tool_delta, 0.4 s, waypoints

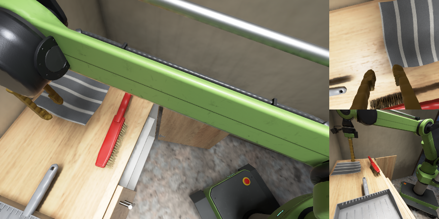R -264 443 212, 0 100 0, 35 0 94, 33. Camera 1384, 8 90 44, 100 -9 0

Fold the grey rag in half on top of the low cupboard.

R553514582499501501494
